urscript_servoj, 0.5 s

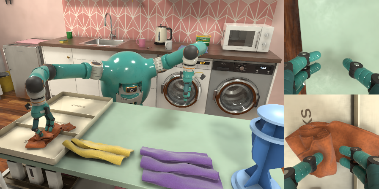R joints 120 88 -78 66 -80 97 38, 585 -491 849, 0 0 -100, -85 53 0, 28, tips 0 -24 146, 12 21 146, -12 21 146. L joints 154 66 -104 78 -60 96 10, 577 218 954, -3 1 -100, 86 -50 -3, 38, tips 0 28 145, 12 -27 147, -12 -27 147. Torso joints 277. Base. Camera 1489 -248 1408, -89 22 -41, 24 97 1
servoj([2.0891, 1.5302, -1.3595, 1.1493, -1.4037, 1.6858, 0.6651]) # right
rq_move(199) # right
set_thumb([0.000, -0.024, 0.146]) # right
set_index([0.012, 0.021, 0.146]) # right
set_middle([-0.012, 0.021, 0.146]) # right
servoj([2.6941, 1.1591, -1.8204, 1.3650, -1.0477, 1.6812, 0.1734]) # left
rq_move(178) # left
set_thumb([0.000, 0.028, 0.145]) # left
set_index([0.012, -0.027, 0.147]) # left
set_middle([-0.012, -0.027, 0.147]) # left
set_torso([0.277])
set_base([0.000, 0.000, 0.0000])

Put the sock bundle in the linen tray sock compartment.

servoj([2.1428, 1.5525, -1.3354, 1.1959, -1.4064, 1.7567, 0.7722]) # right
rq_move(200) # right
set_thumb([0.000, -0.023, 0.146]) # right
rq_move(179) # left
set_base([0.000, 0.000, 0.0003])
